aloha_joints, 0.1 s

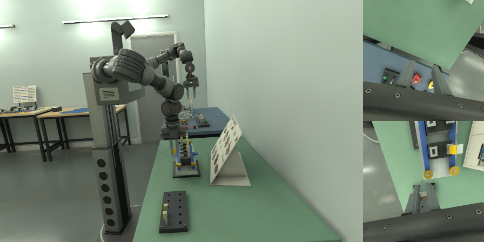R joints 95 50 -122 114 -63 -8 47, 436 -356 185, 0 0 -100, 97 25 0, 13. L joints 120 38 -119 123 -69 14 -78, 451 269 362, 0 0 -100, -93 -36 0, 36. Torso joints 887. Base. Camera 645 -1278 552, -17 96 -23, 98 16 -6
[2.098, 0.664, -2.084, 2.146, -1.210, 0.251, -1.356, 0.33, 1.662, 0.873, -2.132, 1.993, -1.100, -0.140, 0.814, 0.12, 0.887, 0.000, 0.000, 0.000]

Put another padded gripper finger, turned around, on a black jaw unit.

[2.099, 0.665, -2.083, 2.147, -1.210, 0.251, -1.355, 0.33, 1.684, 0.745, -2.118, 2.052, -1.116, -0.137, 0.561, 0.00, 0.887, 0.000, 0.000, 0.000]
